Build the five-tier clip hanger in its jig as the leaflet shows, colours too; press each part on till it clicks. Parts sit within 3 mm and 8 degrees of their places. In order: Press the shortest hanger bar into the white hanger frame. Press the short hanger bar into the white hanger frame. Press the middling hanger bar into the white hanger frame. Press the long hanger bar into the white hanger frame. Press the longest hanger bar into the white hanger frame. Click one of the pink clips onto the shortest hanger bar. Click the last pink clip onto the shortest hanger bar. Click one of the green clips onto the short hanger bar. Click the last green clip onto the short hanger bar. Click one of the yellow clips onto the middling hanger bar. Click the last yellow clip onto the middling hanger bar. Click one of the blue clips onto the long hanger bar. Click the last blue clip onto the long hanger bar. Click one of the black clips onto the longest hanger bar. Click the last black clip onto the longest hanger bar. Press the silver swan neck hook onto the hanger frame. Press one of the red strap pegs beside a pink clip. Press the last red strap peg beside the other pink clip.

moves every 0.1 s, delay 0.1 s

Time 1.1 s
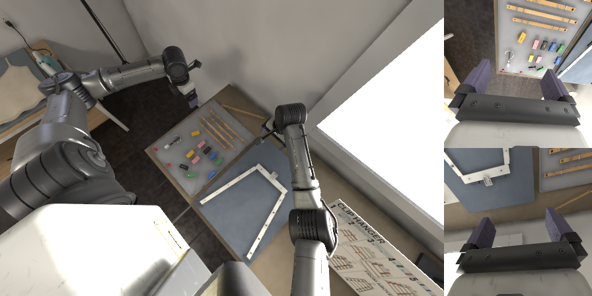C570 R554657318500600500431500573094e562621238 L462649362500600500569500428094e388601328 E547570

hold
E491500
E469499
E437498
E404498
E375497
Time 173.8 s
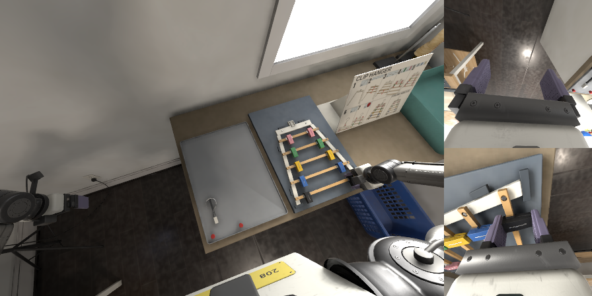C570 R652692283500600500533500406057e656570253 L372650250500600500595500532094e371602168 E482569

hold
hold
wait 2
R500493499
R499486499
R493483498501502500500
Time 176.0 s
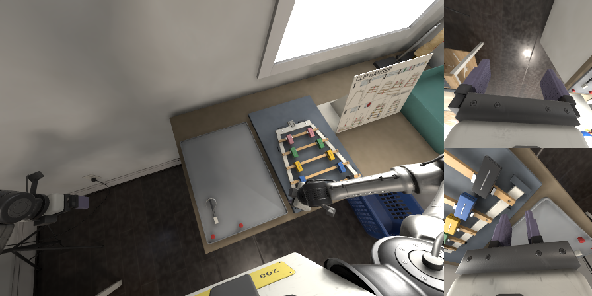C570 R570685259500600500453500411028e640599272 L372650250500600500595500532094e371602168 E482569

R438501483500518500500
R438501483499518500500e449552516
R438500482499518501500e445549512
R438500483500517501500
R439500483500517500500
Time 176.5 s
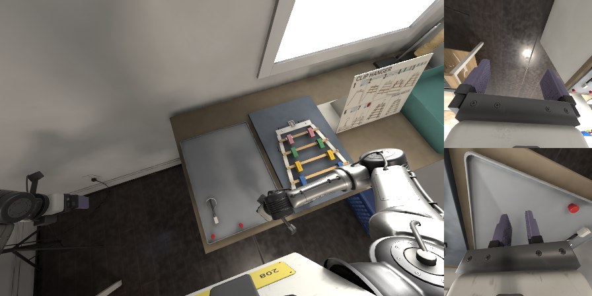C570 R540685251500600500430500429028e613626279 L372650250500600500595500532094e371602168 E482569

R438501483500518500500
R438501483500518500500e437538489
R439501483500517500500e438532487
R444503485500516500500e444525484
R452505487500514500500e453520482
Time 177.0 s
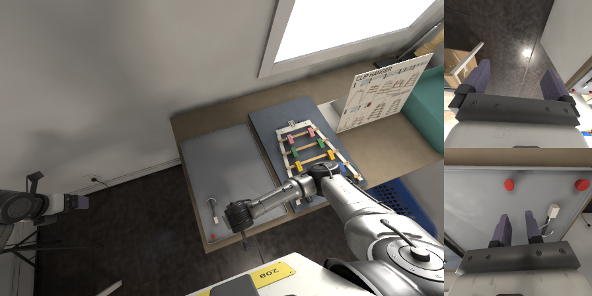C570 R506686242500600500410500457028e581645273 L372650250500600500595500532094e371602168 E482569

R466509490500510500500e468513485
R478511494500506501500
R490511497
R497508499
R501505500500500500500
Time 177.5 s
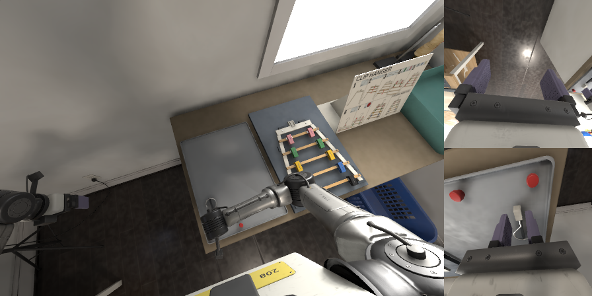C570 R495691238500600500406500466028e571649267 L372650250500600500595500532094e371602168 E482569

hold
R500501500
hold
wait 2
R500505501
R500509501
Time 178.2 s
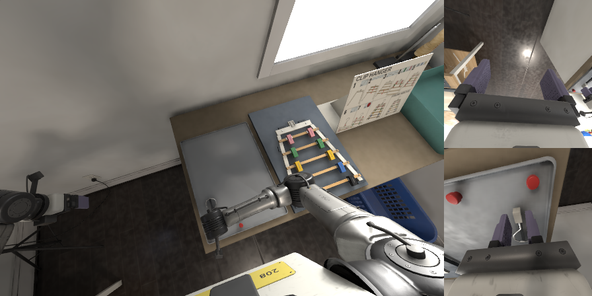C570 R495692238500600500406500466028e572649267 L372650250500600500595500532094e371602168 E482569

R501511500500501500500
R501510500500501500486
R500508500
R500505500
hold
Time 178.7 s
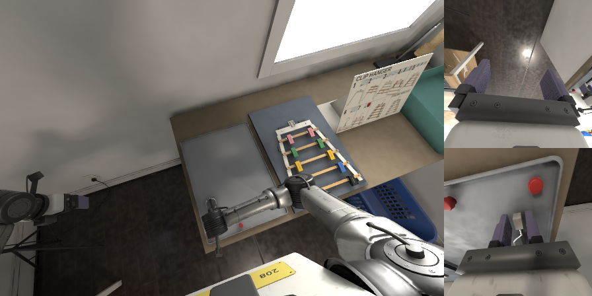C570 R495697239500600500406500467021e572650266 L372650250500600500595500532094e371602168 E482569

hold
R500500501500500500486
hold
hold
hold
